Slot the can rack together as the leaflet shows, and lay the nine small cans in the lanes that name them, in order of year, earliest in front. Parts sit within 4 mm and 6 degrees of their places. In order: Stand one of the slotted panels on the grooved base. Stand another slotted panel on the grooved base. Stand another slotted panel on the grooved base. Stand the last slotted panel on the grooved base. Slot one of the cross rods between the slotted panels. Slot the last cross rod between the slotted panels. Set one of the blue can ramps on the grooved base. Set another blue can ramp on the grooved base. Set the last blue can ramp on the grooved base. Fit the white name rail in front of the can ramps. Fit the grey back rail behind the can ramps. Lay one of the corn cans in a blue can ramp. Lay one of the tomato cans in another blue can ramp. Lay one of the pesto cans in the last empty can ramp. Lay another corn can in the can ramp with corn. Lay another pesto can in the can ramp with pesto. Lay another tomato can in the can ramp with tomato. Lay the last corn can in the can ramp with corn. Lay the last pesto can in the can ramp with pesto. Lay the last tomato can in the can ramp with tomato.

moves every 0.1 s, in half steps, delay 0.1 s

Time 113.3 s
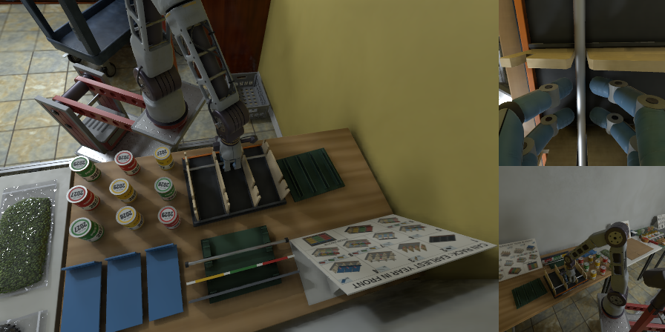C562 R505679348502600501528500404017t518483646i518517646m482517646r482483646e457551397

R500470494
R504442484
R508426462500502500500
R512424440
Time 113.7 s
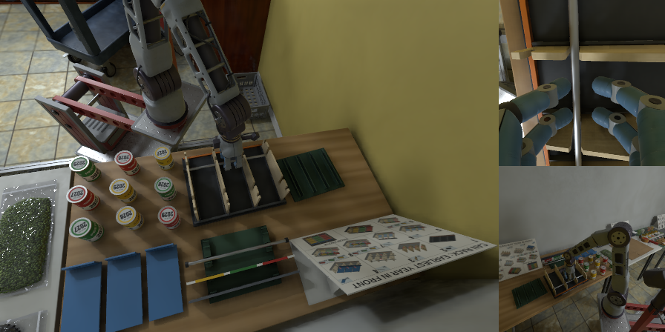C562 R506668344503600501527500404021t518482646i518519646m482519646r482482646e453550400

R512424428501502502500
R515428423
R515436416
R515446408
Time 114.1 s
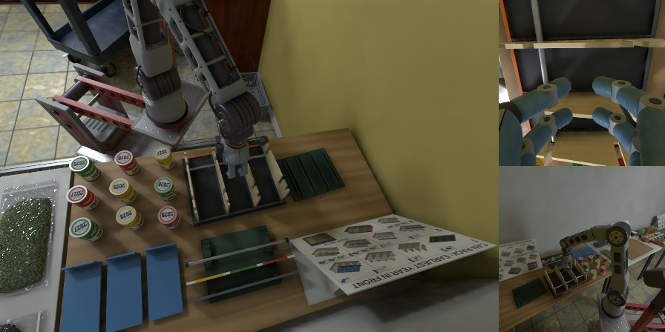C562 R509654330502600501527501404021t518482646i518519646m482519646r482481646e454550397

R517464401499502502500
R520482398
R522500398
R524514397498502501500
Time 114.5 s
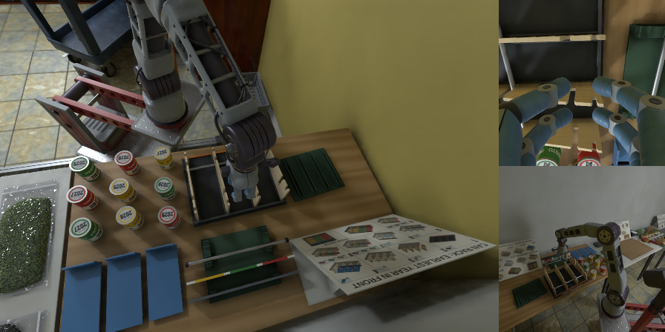C562 R514647306501600501526501403021t518482646i518519646m482519646r482481646e463557380

R524526397
R523534400
R519542407
R515550414498502501500
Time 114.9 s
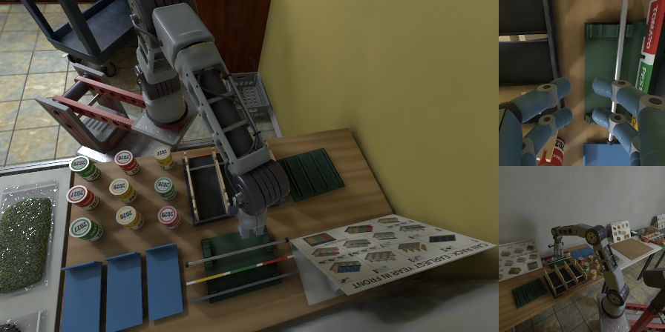C562 R519654285500600501525501403021t518482646i518519646m482519646r482481646e471569362

R512546428
R512538442
R507520467
hold
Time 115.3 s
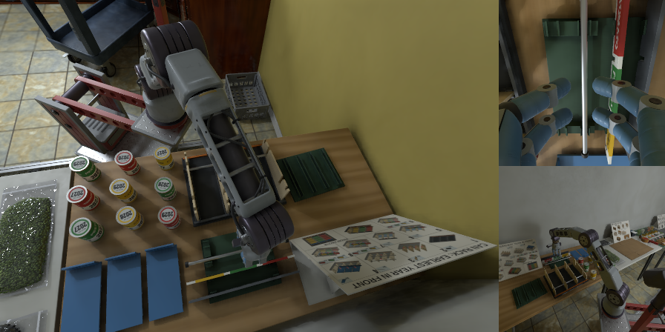C562 R521663272500600501524501403021t518482646i518519646m482519646r482481646e475578352

hold
hold
R489520499500502500500
R479544498m500499500r500501500
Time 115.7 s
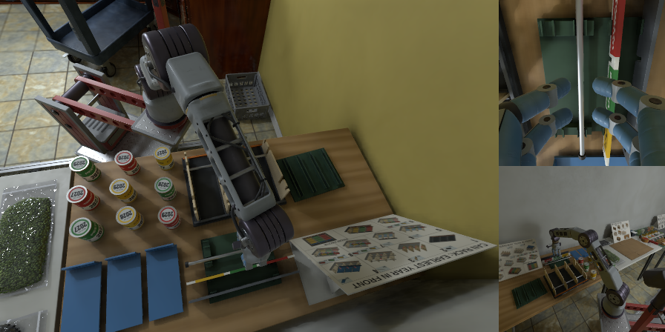C562 R520664272500600500523500403021t518482646i518519646m482519646r482481646e475578352

R474562497t500501500i500498500m500497499r500502499
R475566499t500506498i500490497m500489496r500511496
R481562499t500501500i500498500m500499500r500501500
R490548501t500504499i500494498m500494498r500506498
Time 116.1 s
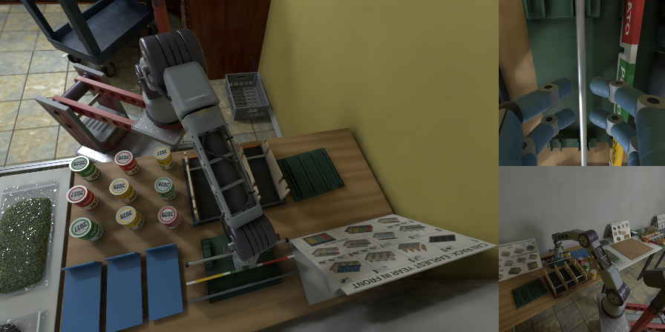C562 R515677272500600500523500403012t518485645i518513645m482513644r482488644e474580349

R496528501t500498501i500504502m500504502r500495502
hold
Rt500498501m500505502
Ri500500501m500501501r500499501
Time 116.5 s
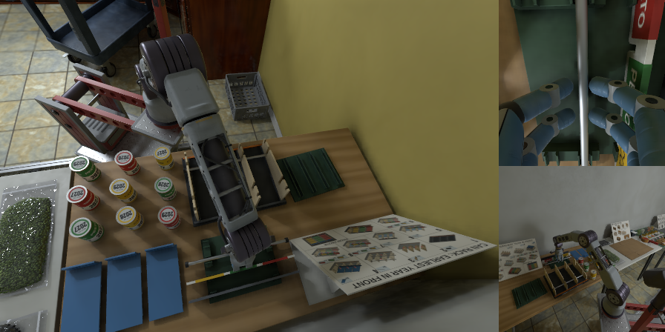C562 R515681272500600500523500403017t518483646i518517647m482517646r482483646e474581348

Rt500503501i500495501m500496501r500503501
Ri500495500m500495500
Rt500504500i500495500m500495500r500505500
Rt500502499i500495498m500496498r500504498
Rt500507497i500487494m500488495r500511495
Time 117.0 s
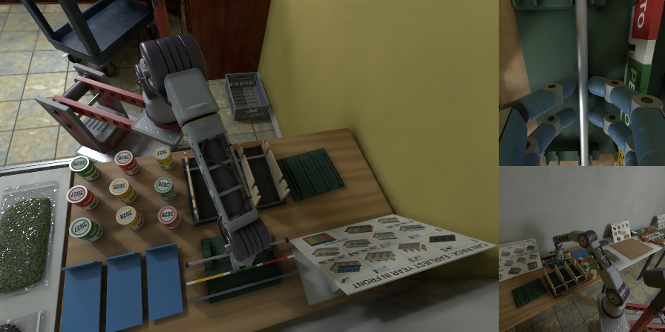C562 R515681272500600500523500403010t518487647i518513647m482513647r482487647e474581348

Rt500511495i500481491m500482491r500517492
R500502500t500513494i500479489m500480490r500519490
Rm500480490r500520490
R500500500t500512494
